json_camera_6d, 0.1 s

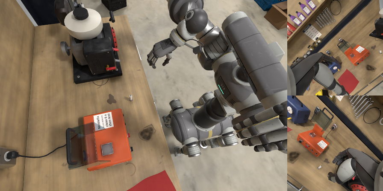R 67 -127 613, -4 44 90, -97 21 -15, 30, tips 13 22 103, 18 63 105, 3 67 105, -10 70 102, -23 68 93. L 223 52 280, -5 44 90, 97 -21 15, 81, tips 13 10 103, 18 -89 104, 3 -89 105, -11 -90 102, -24 -88 86. Camera 837, 5 -44 -90
{"right": {"position": [0.067, -0.127, 0.613], "rotation": [0.250, 0.873, -0.419, -0.967, 0.206, -0.147], "gripper": 0.030, "thumb": [0.013, 0.022, 0.103], "index": [0.018, 0.063, 0.105], "middle": [0.003, 0.067, 0.105], "ring": [-0.010, 0.070, 0.102], "little": [-0.023, 0.068, 0.093]}, "left": {"position": [0.223, 0.052, 0.280], "rotation": [-0.252, -0.874, 0.416, 0.967, -0.207, 0.151], "gripper": 0.081, "thumb": [0.013, 0.010, 0.103], "index": [0.018, -0.089, 0.104], "middle": [0.003, -0.089, 0.105], "ring": [-0.011, -0.090, 0.102], "little": [-0.024, -0.088, 0.086]}}

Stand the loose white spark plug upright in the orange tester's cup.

{"right": {"position": [0.040, -0.104, 0.653], "rotation": [0.250, 0.873, -0.419, -0.967, 0.205, -0.150], "gripper": 0.046, "thumb": [0.013, 0.011, 0.105], "index": [0.018, 0.069, 0.105], "middle": [0.003, 0.068, 0.105], "ring": [-0.010, 0.070, 0.102], "little": [-0.024, 0.070, 0.091]}, "left": {"position": [0.224, 0.052, 0.280], "rotation": [-0.252, -0.874, 0.416, 0.967, -0.207, 0.151], "gripper": 0.081, "thumb": [0.013, 0.010, 0.103], "index": [0.018, -0.089, 0.104], "middle": [0.003, -0.089, 0.105], "ring": [-0.011, -0.090, 0.102], "little": [-0.024, -0.088, 0.086]}}
